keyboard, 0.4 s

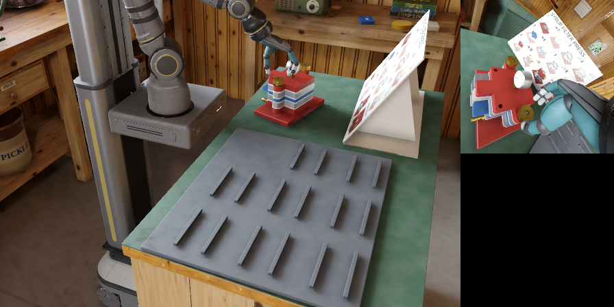R 134 509 1196, 0 100 0, 100 0 -7, 45, tips 12 10 104, 18 67 105, 4 68 105. Base. Camera 657, 0 55 84, 100 1 0

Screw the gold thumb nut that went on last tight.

> a1 f12 s1 e2 x1
